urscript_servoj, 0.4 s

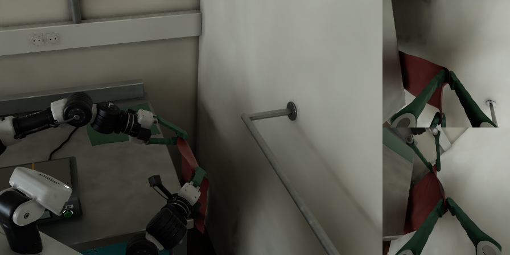R joints 55 -11 -40 122 56 -55 -99, 683 -48 1039, 97 18 -16, 23 -46 86, 2. L joints 114 37 -71 90 -37 -7 -6, 803 78 1040, 59 -69 -42, 27 -32 91, 6. Torso joints 327. Camera -129 -471 1878, 70 39 -59, 49 -87 2
servoj([0.9673, -0.1868, -0.6966, 2.1320, 0.9723, -0.9545, -1.7358]) # right
rq_move(251) # right
servoj([1.9905, 0.6454, -1.2341, 1.5746, -0.6498, -0.1187, -0.1095]) # left
rq_move(242) # left
set_torso([0.327])

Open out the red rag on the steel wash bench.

servoj([0.9964, -0.1497, -0.7315, 2.1304, 1.0108, -0.9668, -1.7113]) # right
rq_move(254) # right
servoj([1.9916, 0.6445, -1.2339, 1.5737, -0.6506, -0.1187, -0.1093]) # left
rq_move(245) # left
